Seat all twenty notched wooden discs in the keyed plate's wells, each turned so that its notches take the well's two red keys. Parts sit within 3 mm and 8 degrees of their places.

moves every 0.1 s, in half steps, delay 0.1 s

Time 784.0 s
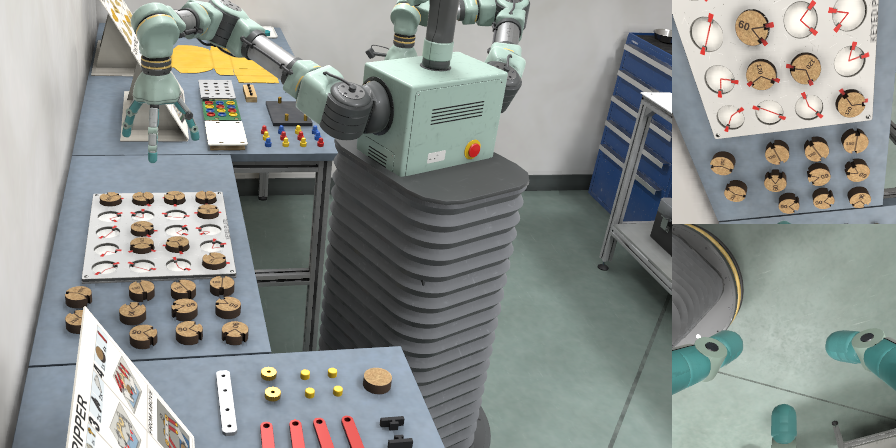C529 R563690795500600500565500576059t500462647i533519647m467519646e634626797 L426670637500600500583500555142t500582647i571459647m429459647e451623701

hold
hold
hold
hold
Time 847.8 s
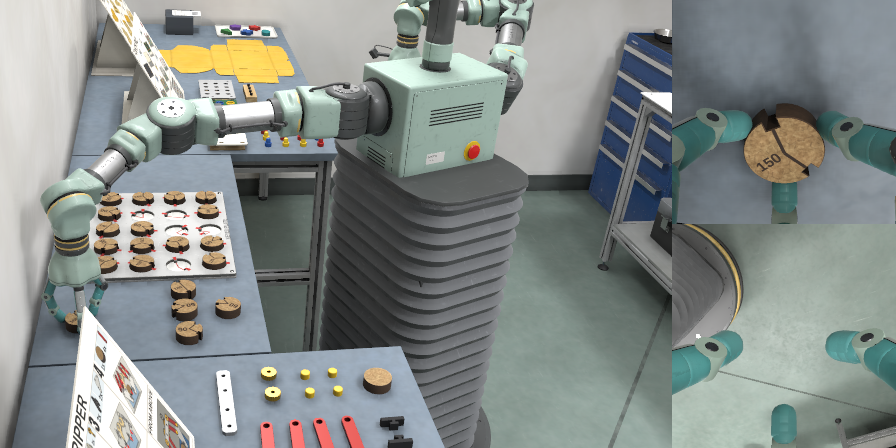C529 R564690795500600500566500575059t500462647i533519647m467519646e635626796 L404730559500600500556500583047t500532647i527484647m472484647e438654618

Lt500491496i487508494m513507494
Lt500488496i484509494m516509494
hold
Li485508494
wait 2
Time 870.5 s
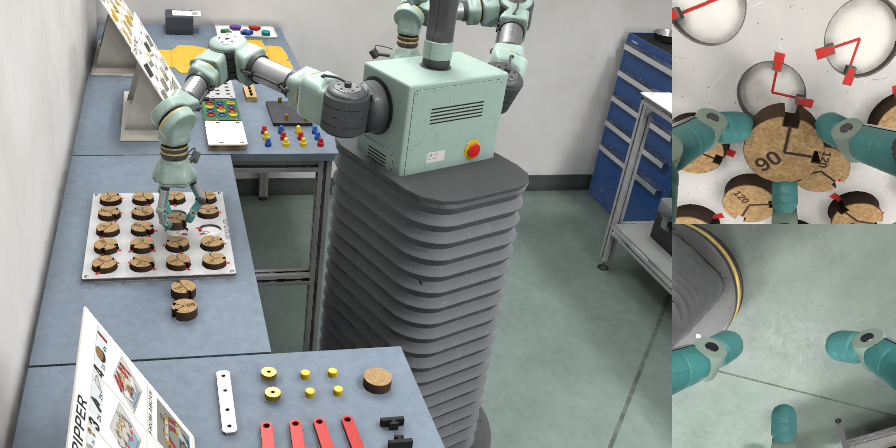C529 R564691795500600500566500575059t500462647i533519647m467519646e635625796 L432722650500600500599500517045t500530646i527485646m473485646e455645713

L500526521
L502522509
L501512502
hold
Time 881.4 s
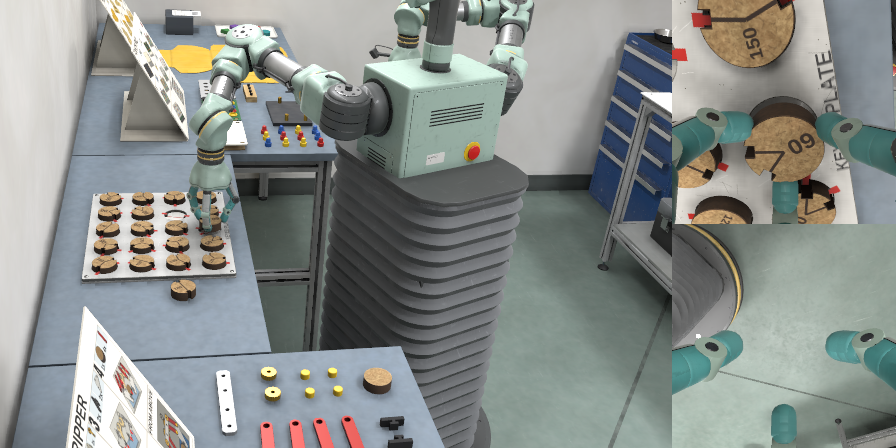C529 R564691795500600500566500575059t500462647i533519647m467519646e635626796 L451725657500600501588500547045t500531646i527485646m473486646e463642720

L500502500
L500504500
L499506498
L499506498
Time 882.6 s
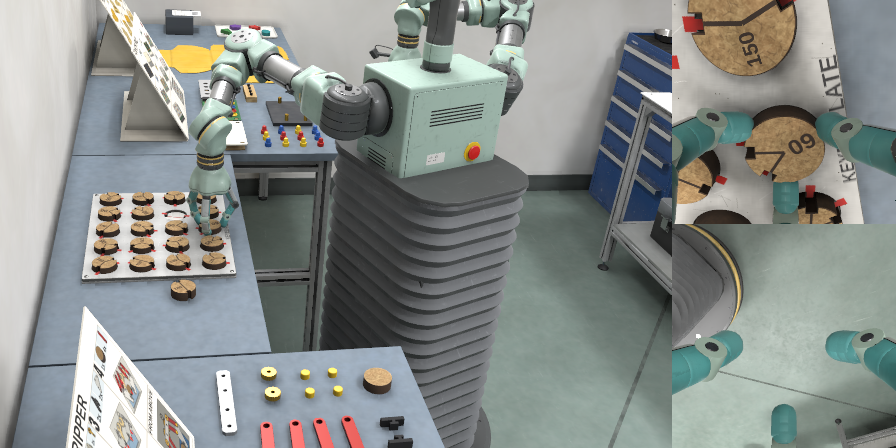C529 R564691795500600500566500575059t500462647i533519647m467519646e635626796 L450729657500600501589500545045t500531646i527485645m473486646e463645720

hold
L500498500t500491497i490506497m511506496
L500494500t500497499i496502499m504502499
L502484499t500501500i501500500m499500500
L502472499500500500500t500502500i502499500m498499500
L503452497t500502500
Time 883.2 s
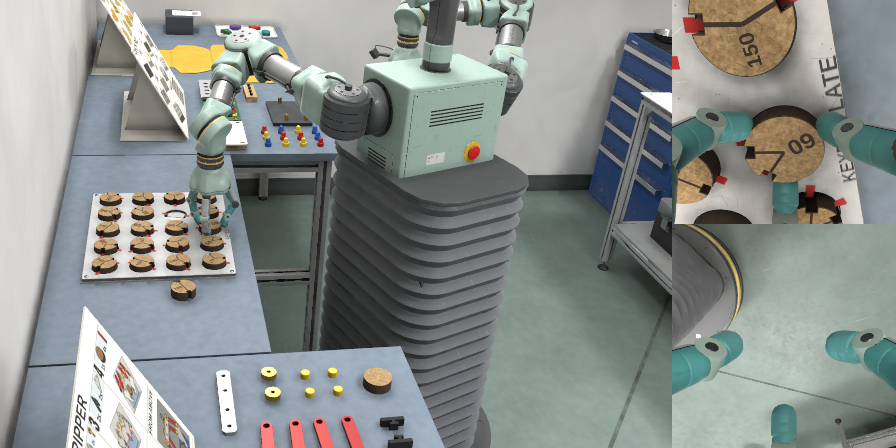C529 R564691795500600500566500575059t500462647i533519647m467519646e635626796 L450728657500600501589500545048t500532646i528485646m472485646e463643720

L503438495
L501436470500498500500t500501500
L499444443500494500500t500504500i503498500m497497500
L496462412500492500500i504497500m496497500
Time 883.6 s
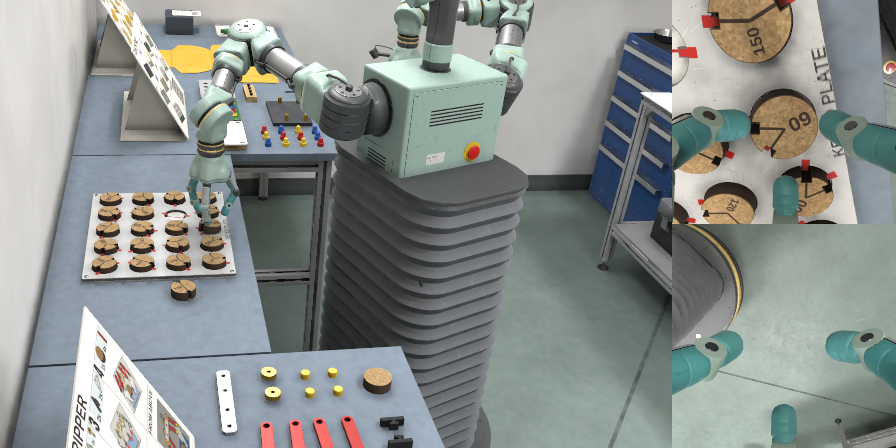C529 R564691796500600500566500575059t500462647i533519647m467519646e635626796 L451718655500600500589500546050t500534646i529484646m471485646e462636718

L496478393500490500500
L494488382500488500500i502498501e414514402
L493492377500488500500t500501501
L491496376500488500500
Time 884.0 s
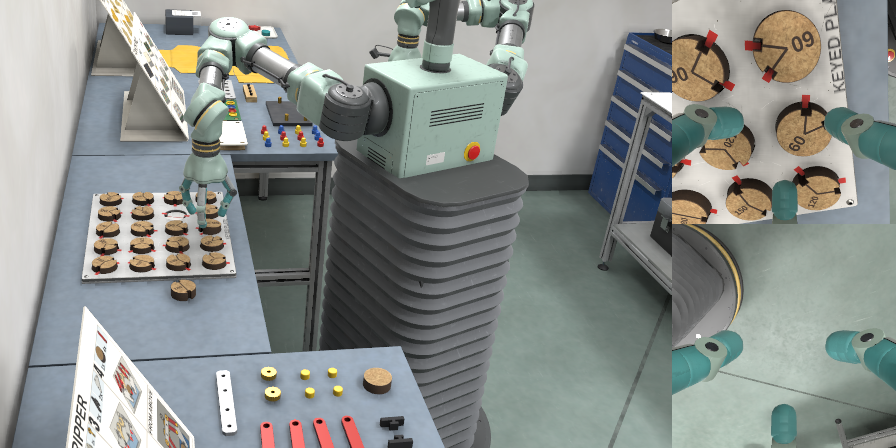C529 R564690795500600500566500575059t500462647i533519647m467519646e635626796 L450715639500600501586500551059t500537646i533481646m467482646e448637702

L493498377500488500500
L494502376500488500500
L494506376500488500500
L494510376500488500500
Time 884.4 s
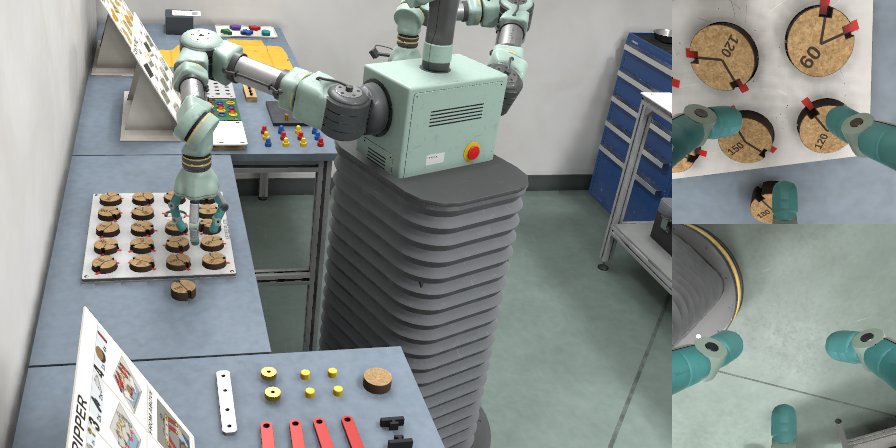C529 R564690795500600500566500575059t500462647i533519647m467519646e635626796 L448715619500600501582499557060t500538647i533481647m467482646e437639681

L494512379498488501500
L496518390498488501500
L496522406498490501500
L500530435
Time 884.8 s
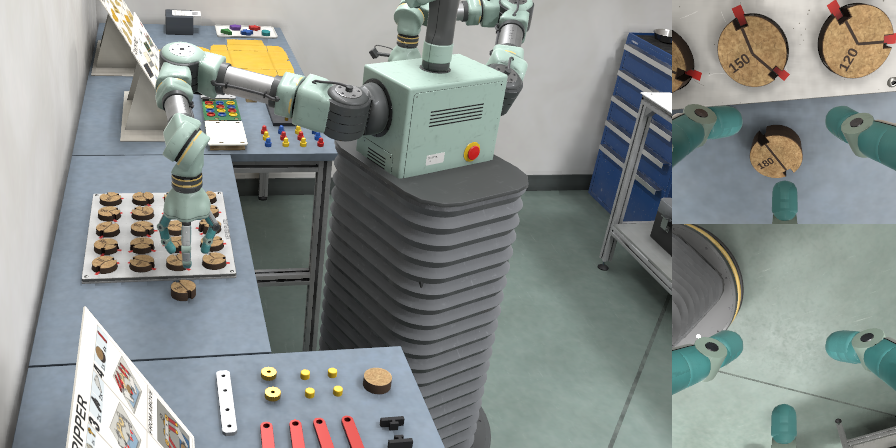C529 R564690795500600500566500575059t500462647i533519647m467519646e635626796 L447718599500600501578499562060t500538647i533481647m467482646e432642662

L500536460
L502534480498498501500
L503528492
L503516497
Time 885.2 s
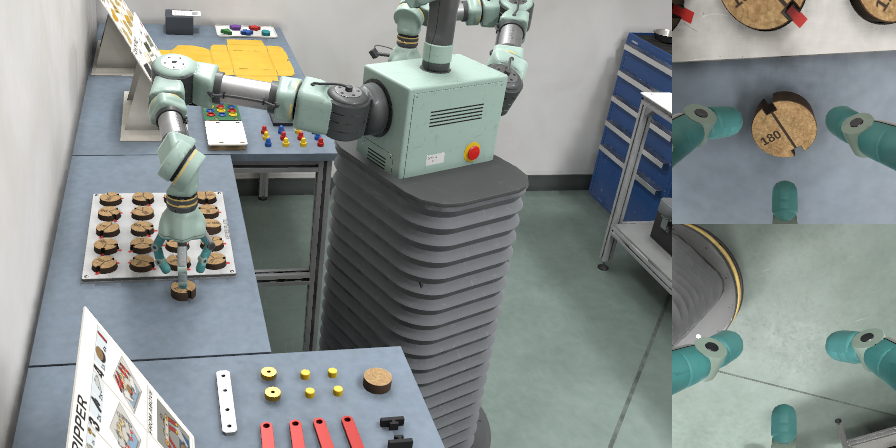C529 R564690795500600500566500575059t500462647i533519647m467519646e635626796 L447723592500600501577500564060t500538647i533481647m467482646e432645656

hold
hold
hold
hold
L503502500
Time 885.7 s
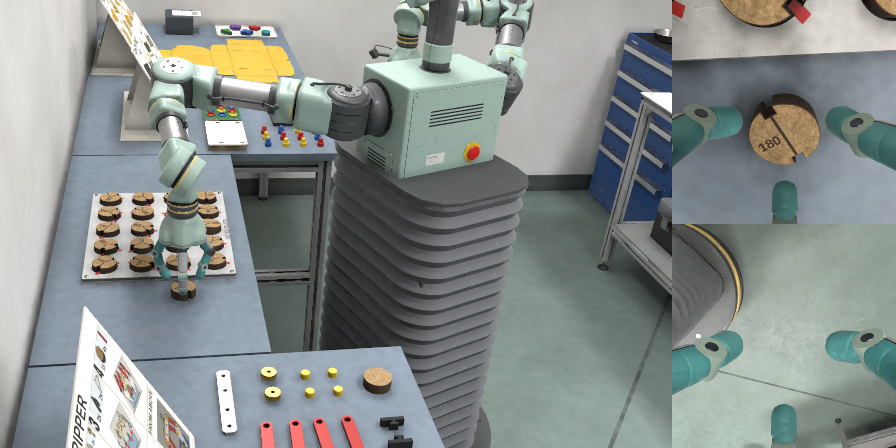C529 R564690795500600500566500575059t500462647i533519647m467519646e635626796 L447725592499600500577500564060t500538647i533481647m467482646e432645656

L503508500
L502514499
L500516497
L500516497
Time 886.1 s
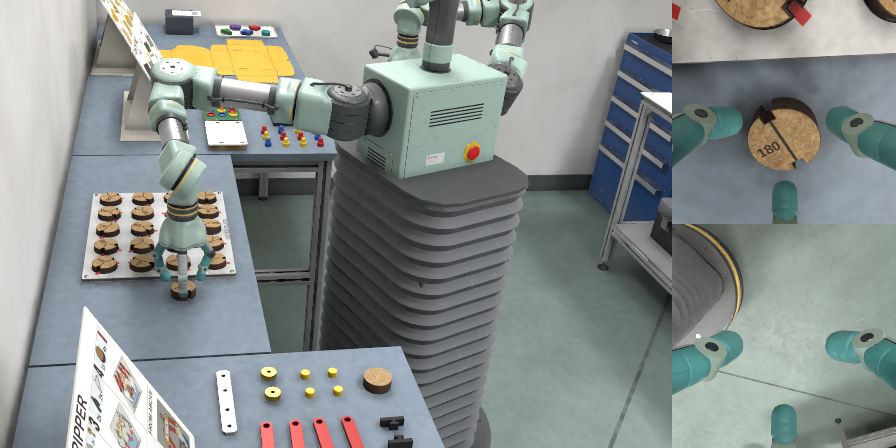C529 R564690795500600500566500575059t500462647i533519647m467519646e635626796 L447727592499600501577500564060t500538647i533481647m467482646e431646656

L500514497
L502510499
L502504499
hold
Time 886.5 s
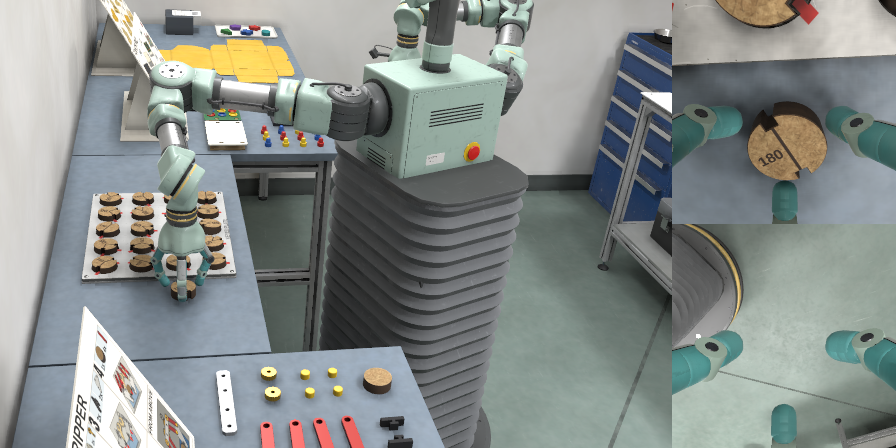C529 R564690795500600500566500575059t500462647i533519647m467519646e635626796 L446730592499600500577500564060t500538647i533481647m467482646e431648655

hold
Lt500495500i496503500m503501501
Lt500488500i489506500m510505501
hold
Lt500494500i495503500m505503500
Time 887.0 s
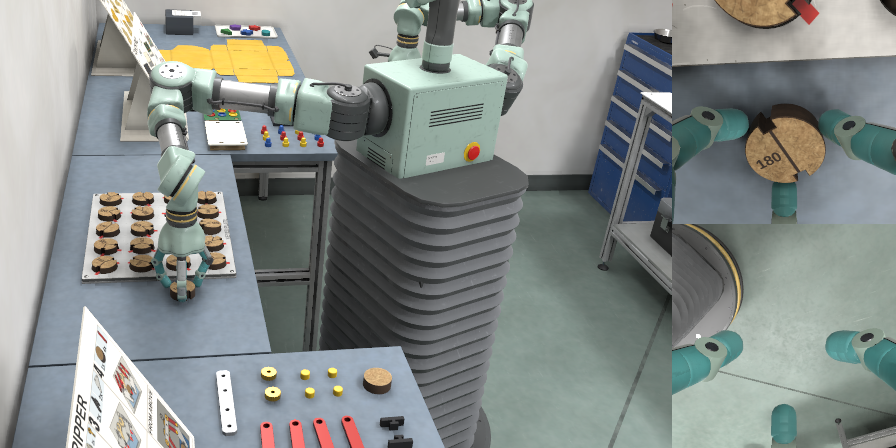C529 R564690795500600500566500575059t500462647i533519647m467519646e635626796 L446730592499600500577500564047t500530648i527484648m472484648e431648655

Lt500496498i496503498m505503498
Lt500491496i489507495m511507495
Lt500486494i483510492m517510492
L502498499i482510492m518510492
Lt500486495
Lm517510493
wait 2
L503484500
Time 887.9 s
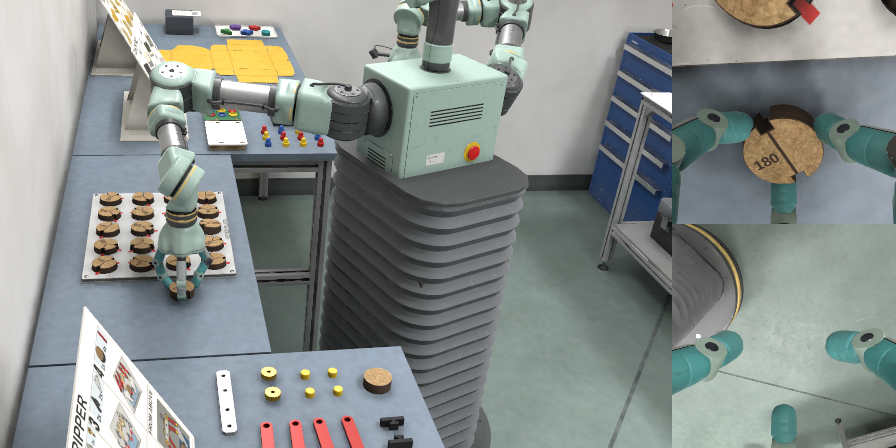C529 R564690795500600500566500575059t500462647i533519647m467519646e635626796 L446730592499600500577500564045t500529646i526485647m473484647e431648655

L503470500
L501454510500496500500
L498448525500492500500
L490452553500484500500e510472567
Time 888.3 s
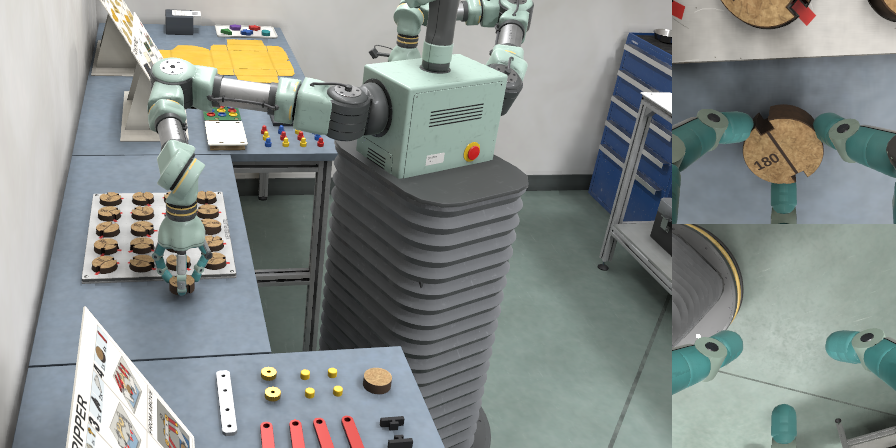C529 R564690795500600500566500575059t500462647i533519647m467519646e635626796 L446724593500600500576500565045t500529646i526485647m473484647e432645658

L483462582500476500500
L479472608500470500500
L476478620500464500500
L476484626502464499500
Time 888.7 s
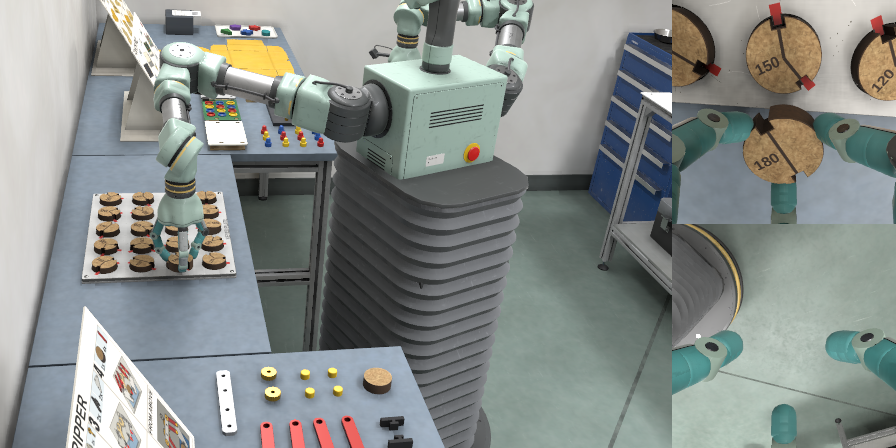C529 R564691795500600500566500575059t500462647i533519647m467519646e635626796 L443719609500600500565500576045t500529646i526485647m473484647e435639674

L473488623500462500500
L473492623502462499500
L470496622500462500500
L472498621503464500500
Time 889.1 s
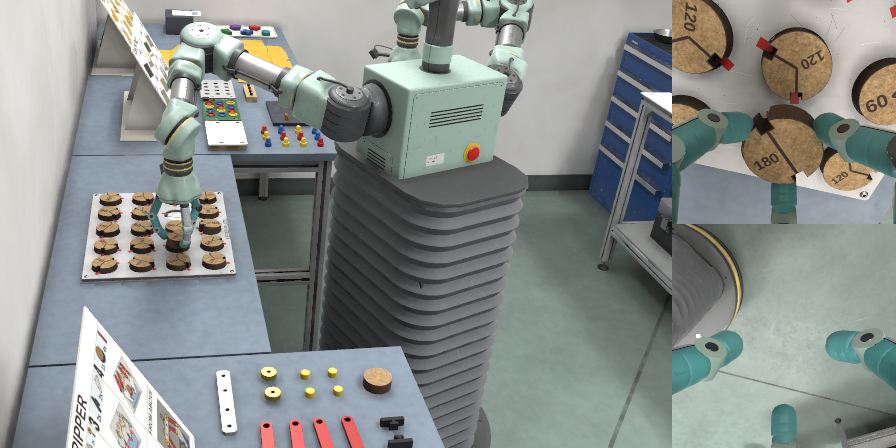C529 R564690795500600500566500575059t500462647i533519647m467519646e635626796 L438718629500600500547500588045t500529646i526485647m473484647e444633693

L473500620501464502500
L475502619501462502500
L475506616500462500500
L474508611500464500500
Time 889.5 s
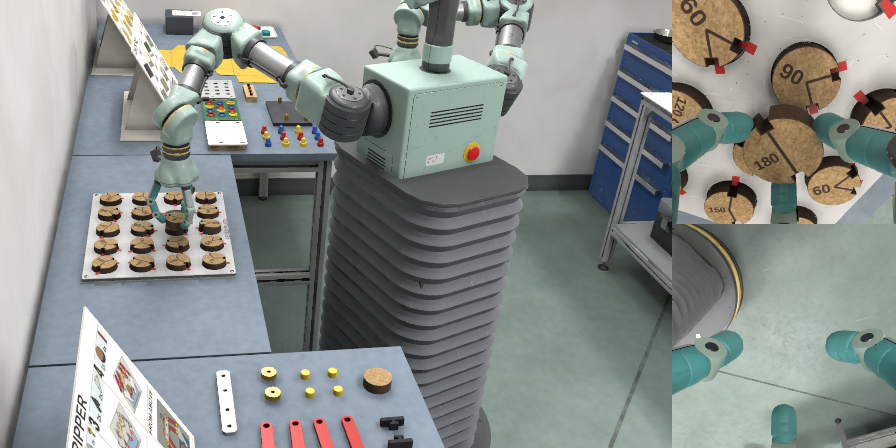C529 R564691795500600500566500575059t500462647i533519647m467519646e635626796 L433719649500600500528500596045t500529646i526485647m473484647e454629707

L473508607500466500500
L478508598501470502500
L485508587501472502500
L489516564503480500500
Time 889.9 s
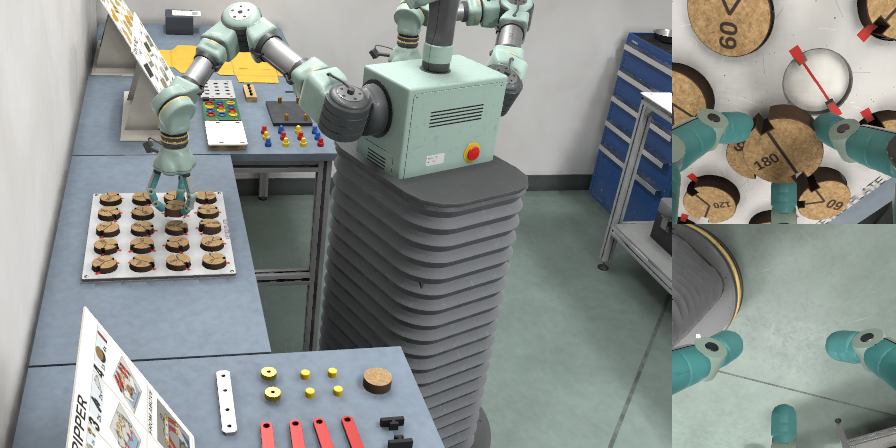C529 R564691795500600500566500575059t500462647i533519647m467519646e635626796 L429721665499600500510500599045t500529646i526485647m473484647e463628716

L494522542502486499500
L496526520
L499522508
hold
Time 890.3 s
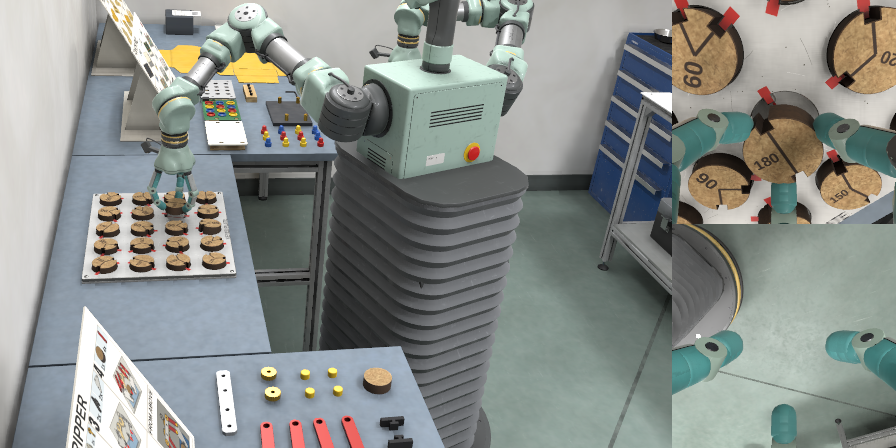C529 R564691795500600500566500575059t500462647i533519647m467519646e635626796 L428725671500600500504500600045t500529646i526485647m473484647e465630718

hold
L502500499
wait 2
L500498497
hold
L499498496
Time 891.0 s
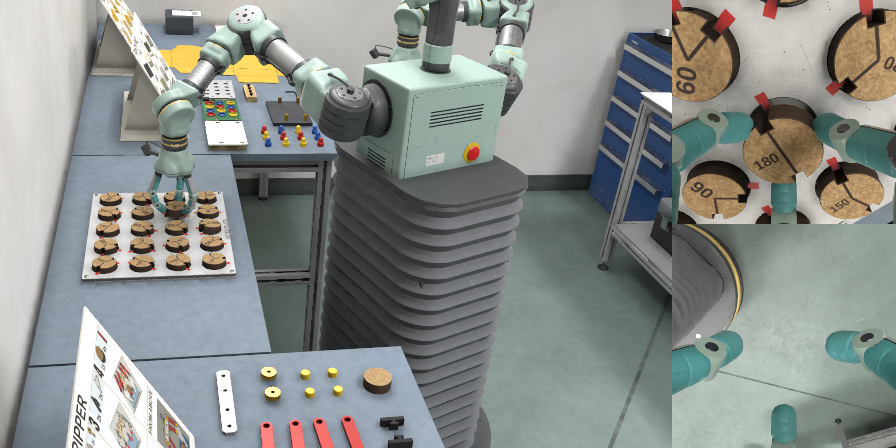C529 R564691795500600500566500575059t500462647i533519647m467519646e635626796 L428726671500600500504500600045t500529646i526485647m473484647e464631718

hold
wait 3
L500498500
L501500502
L501502502m517511493
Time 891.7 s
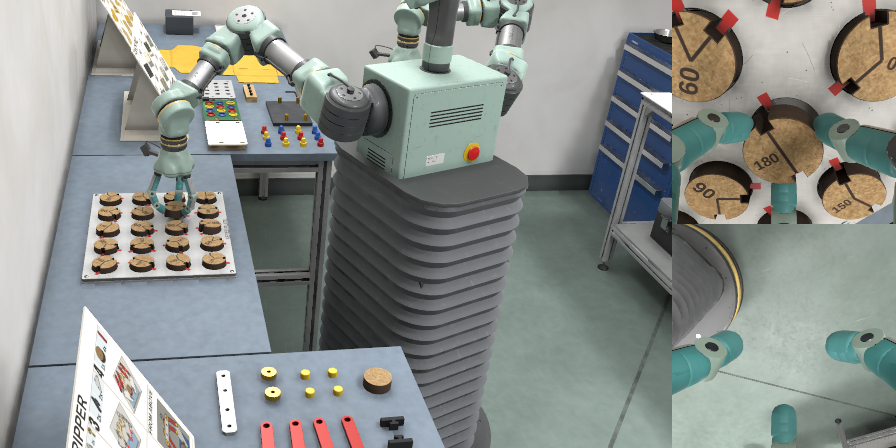C529 R564691795500600500566500575059t500462647i533519647m467519646e635626796 L427726671500600500504500600045t500529646i526485647m473484647e464631718

L501504502
L502504499
L502504499
L502504499
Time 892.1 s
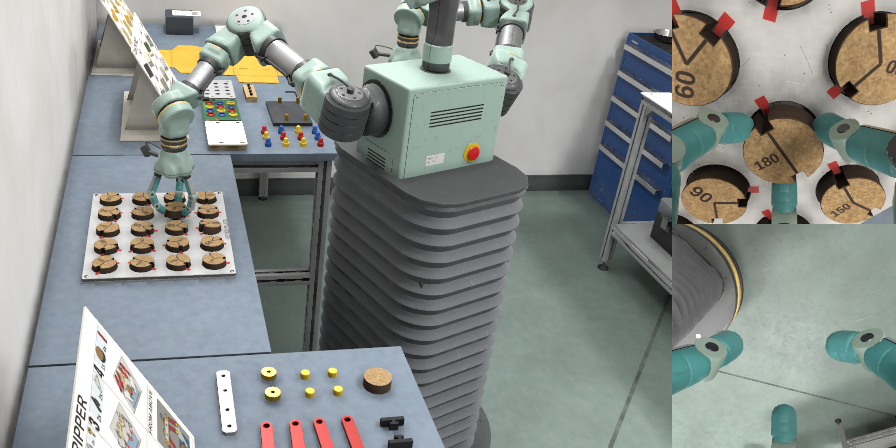C529 R564691795500600500566500575059t500462647i533519647m467519646e635626796 L427727671500600500504500600045t500529646i526485647m473485647e464631718

L502506499
L500506500
L499506498
L499506498
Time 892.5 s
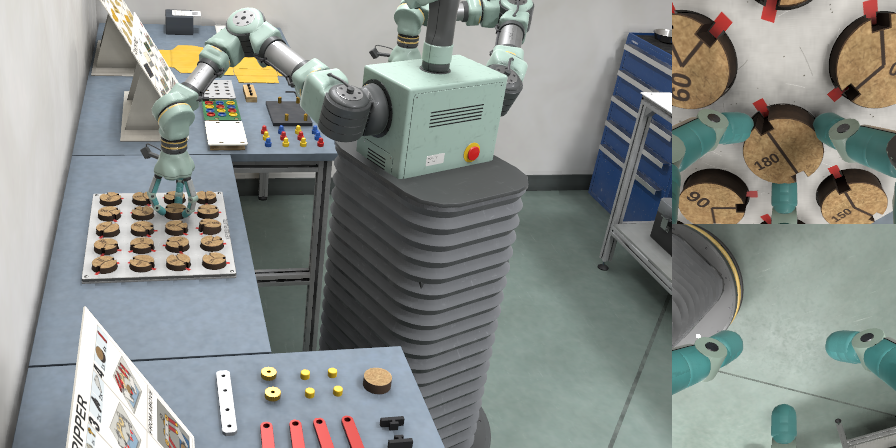C529 R564691795500600500566500575059t500462647i533519647m467519646e635626796 L427728672500600500504500600045t500529646i526485647m473485647e464632718

L502506499
L502506499
hold
hold
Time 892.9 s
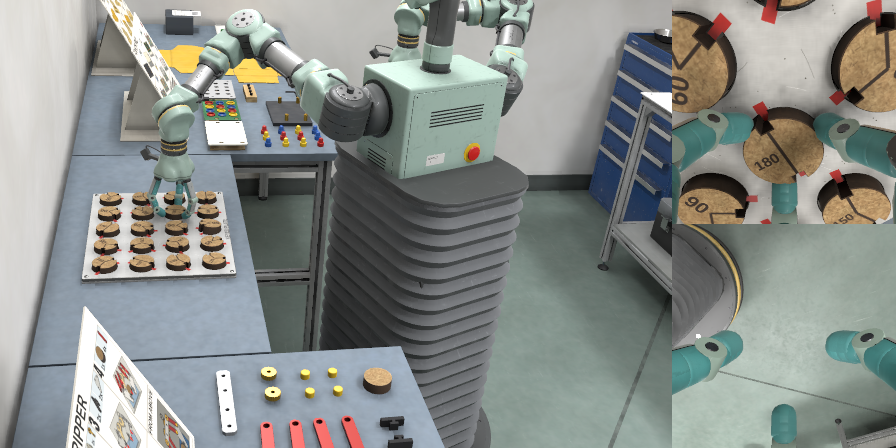C529 R564691795500600500566500575059t500462647i533519647m467519646e635626796 L427729671500600500504500600045t500529646i526485646m473485647e464633718

L502500499t500490497i487508495m513508495
L502496499t500497499i496503499m505503499
L502486499t500501500i501500500m499500500
L502472499t500502500i502499500m498499500
L499450498t500503500i502498500m497499500
L499430498t500503500i503498500m497498500
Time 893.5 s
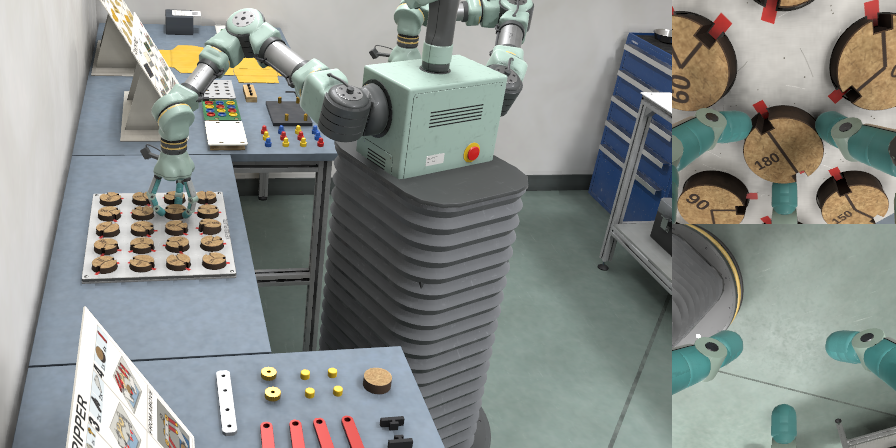C529 R564691795500600500566500575059t500462647i533519647m467519646e635626796 L427726672500600500504500600049t500532647i528484647m471484647e465630719

L497410505498504501500
L493396514498508501500t500504500i503499500
L485388526500514500500t500509500i508496500m494496500
L475386535500518500500t500504500i503499500m498499500
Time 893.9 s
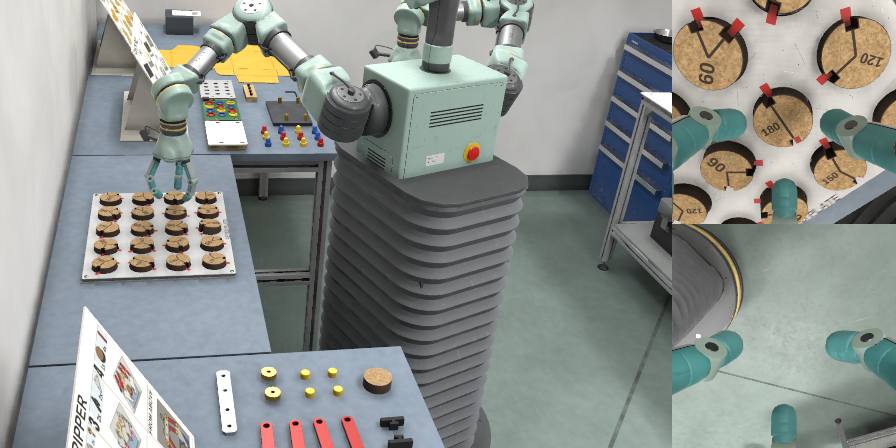C529 R564690795500600500566500575059t500462647i533519647m467519646e635626796 L426712673499600500507500600056t500536647i531482647m468482647e470620719

L465390543500526500500t500510500i509495500m492495500
L459394551500532500500t500503500i503498500m497498500
L457402558500538500500t500511500i510494500m491494500
L455408565500540500500t500503500i503498500m497498500
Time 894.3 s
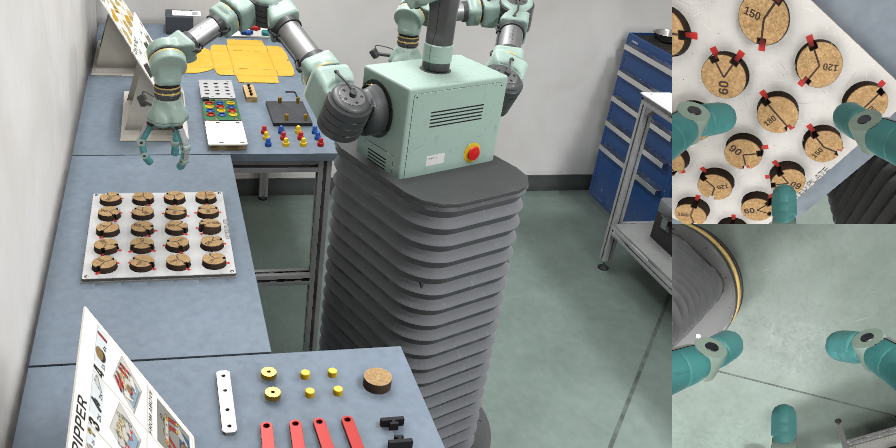C529 R564691795500600500566500575059t500462647i533519647m467519646e635626796 L421694681499600500521500598072t500544647i538478647m462478647e476611718

L455422567500540500500t500510500i509495500m491495500
L453434569500538500500t500503500i503498500m497498500
L461446565500536500500t500511500i510495500m490494500
L467452557502530499500t500503500i504498500m496498500
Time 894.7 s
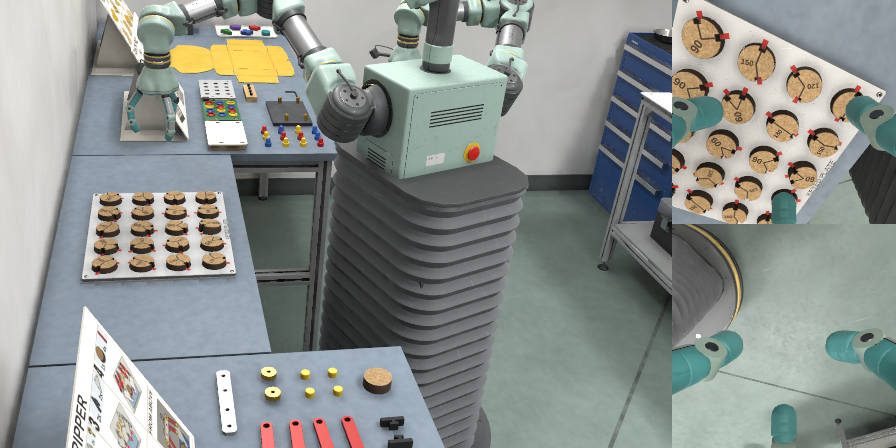C529 R564691795500600500566500575059t500462647i533519647m467519646e635626796 L413682692500600500543500591088t500552647i545474647m455474647e477607717

L474460543502526499500t500511499i510494499m490495499
L481468530503518500500t500516499i514492499m486492499
L487480516501512502500t500523500i520488500m480488500
Lt500519500i517490500m483490500
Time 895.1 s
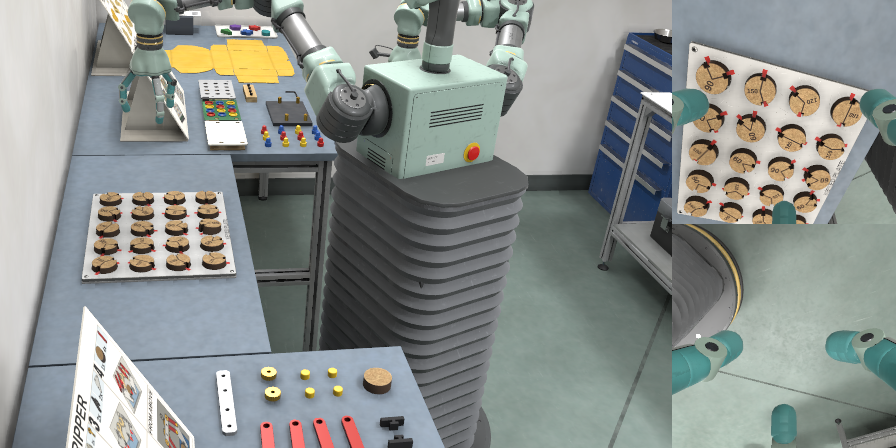C529 R564691795500600500566500575059t500462647i533519647m467519646e635626796 L409676699500600500555500584118t500567647i558467647m442467647e476606715

Lt500508501
Lt500505500
Lt500502500
Lt500501499
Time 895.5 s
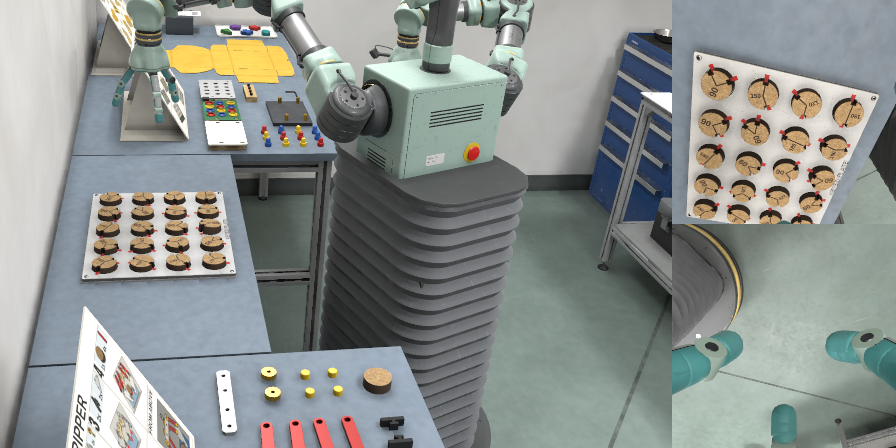C529 R564691795500600500566500575059t500462647i533519647m467519646e635626796 L408675700500600500556500583142t500582647i572459647m429459647e476606715

L503502495t500494500i495503500m505503500
L508510491
L518522482t500488500i490506500m510506500
L531532471t500490499i491505499m509505499
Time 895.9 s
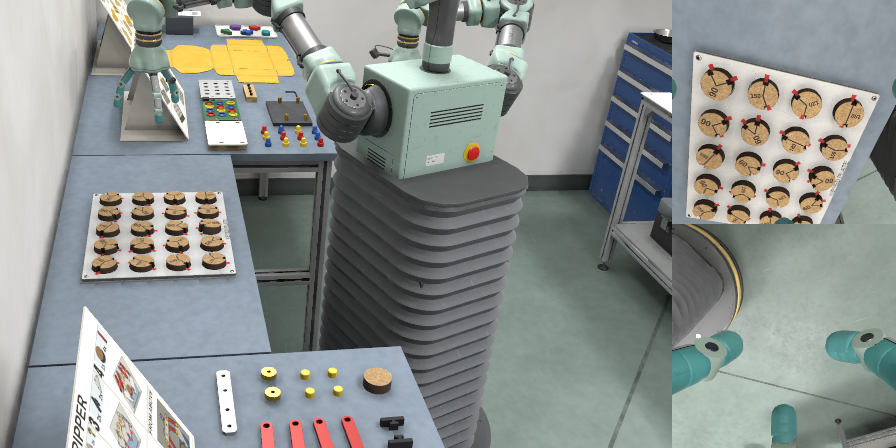C529 R564691795500600500566500575059t500462647i533519647m467519646e635626796 L409676699499600500556500583138t500577647i567462647m434462647e477606716

L540538458t500491499i491505499m509505499e511506517
L550544444t500494500i491505500m509505500
L559548434t500495500i490506500m510506500
L567554427t500494500i489506500m511506500
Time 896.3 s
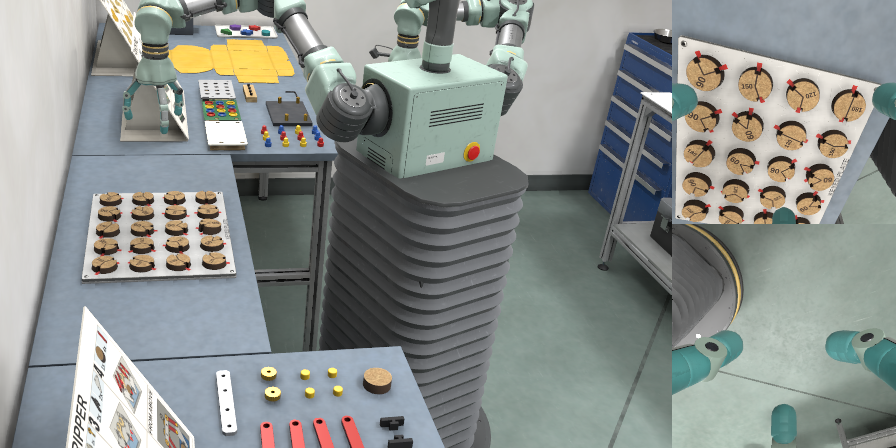C529 R564690795500600500566500575059t500462647i533519647m467519646e635626796 L415683693499600501556500583113t500566647i555468647m445468647e479607718

L570556425t500493500i490506500m510506500
L567556422t500492500i490506500m510506500
L566556423t500492500i490506500m510506500
L566558423t500492500i490506500m510506500
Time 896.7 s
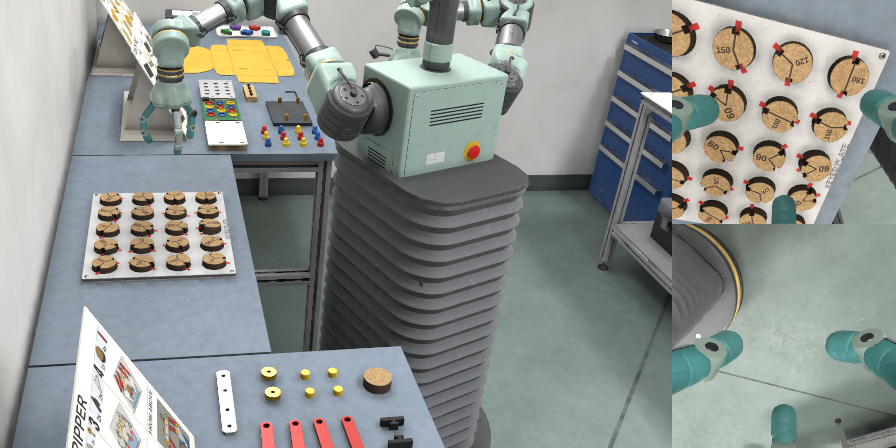C529 R564691795500600500566500575059t500462647i533519647m467519646e635626796 L426692681499600501556500583088t500557647i543475647m457475647e479610720

L566560423t500491500i490506500m510506500
L566562423t500491500i490506500m510506500e465528490
L566562426t500489500i489506500m511506500
L564560427t500488500i489506500m511506500
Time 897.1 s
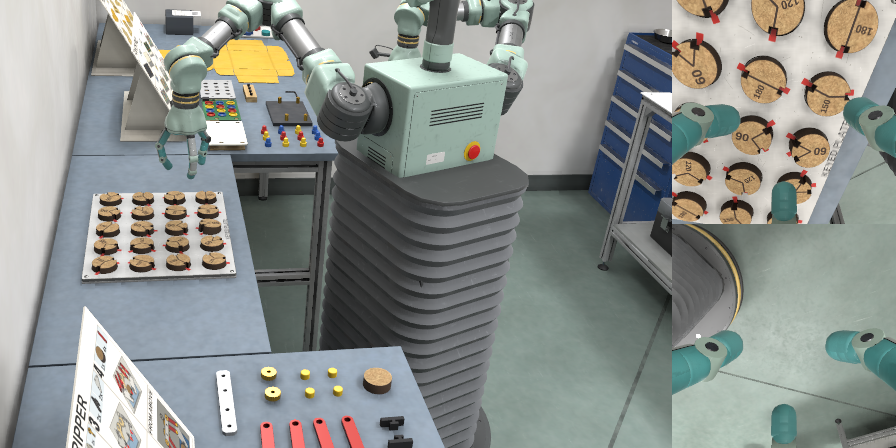C529 R564691795500600500566500575059t500462647i533519647m467519646e635626796 L437702669499600501556500583063t500547647i531482647m469482647e473614719

L559560434t500495500i495503500m505503500
L552560440t500495500i495503500m505503500
L540558455t500495500i495503500m505503500
L527556469
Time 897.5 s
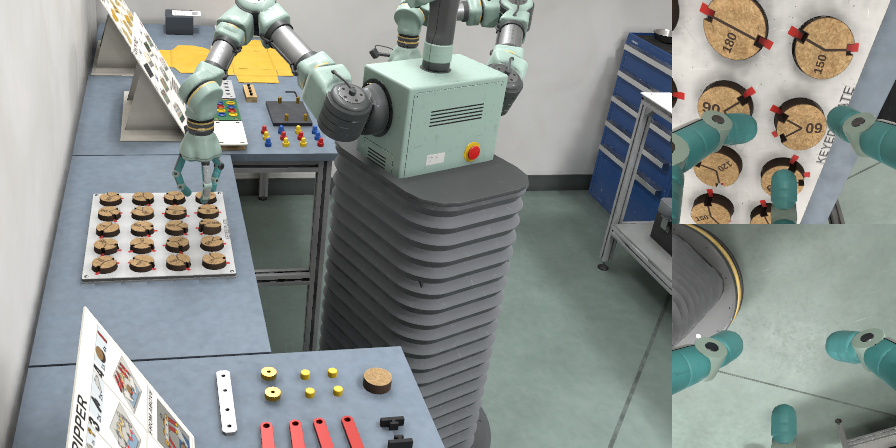C529 R564690795500600500566500575059t500462647i533519647m467519646e635626796 L446713658499600501556500583045t500538647i523487647m477487647e465621715

L517548483t500495500i495503500m505503500
L509538492t500495500i495503500m505503500
L506524495t500495500i495503500m505503500
Lt500495500i495503500m505503500
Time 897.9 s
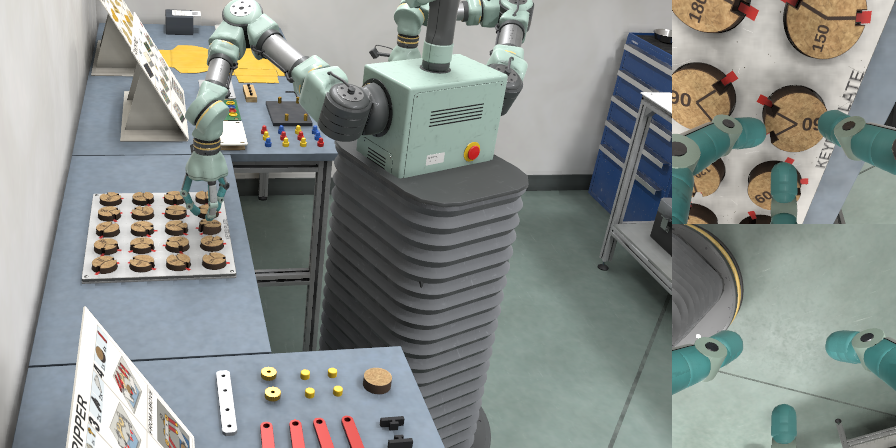C529 R564691795500600500566500575059t500462647i533519647m467519646e635626796 L449721656500600500556500583031t500531647i517490647m483490647e461627714

Lt500495500i495503500m505503500
Lt500495500i495503500m505503500
Lt500495500i495503500m505503500
Lt500495500
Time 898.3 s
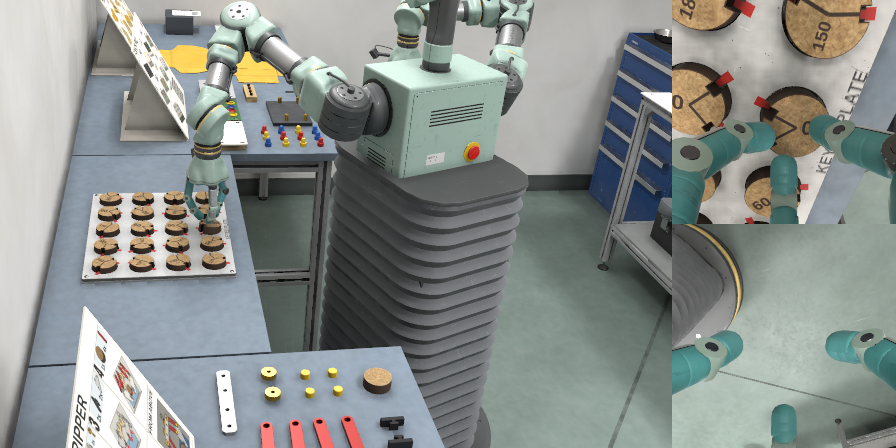C529 R564691795500600500566500575059t500462647i533519647m467519646e635626796 L449722655500600500556500583019t500525647i512493647m488493647e461628714

Lt500495500
Lt500495500
L500498500t500495500
Lt500495500
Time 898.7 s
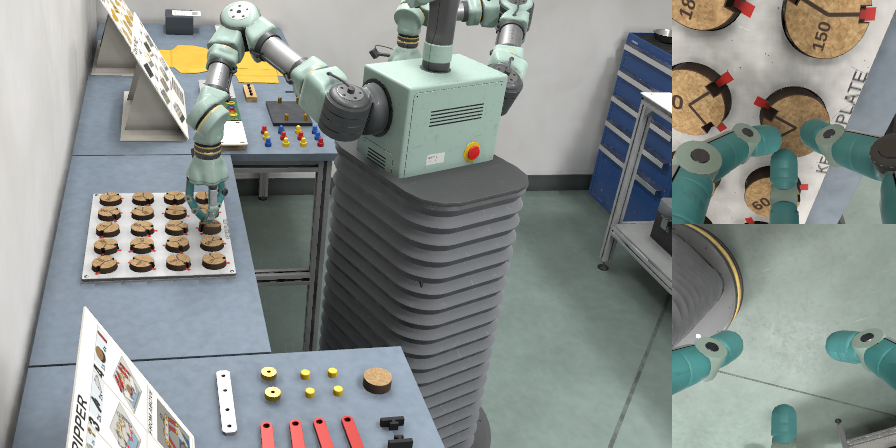C529 R564691795500600500566500575059t500462647i533519647m467519646e635626796 L449722655500600500556500583011t500519647i509495647m491495647e461628714

Lt500495500
Lt500495500
L502498499t500498499i499501499m501501499
Lt500496498i495503497m505503497
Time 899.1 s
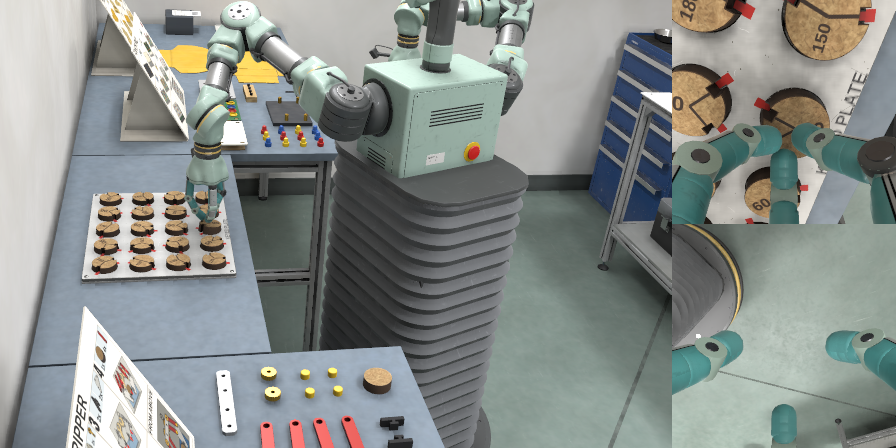C529 R564691795500600500566500575059t500462647i533519647m467519646e635626796 L449722656500600500556500583006t500513647i509495647m491495647e461628714

Lt500497500i500500499m500500499
Li501499501
L502502496m498499501
L503508495m499499501
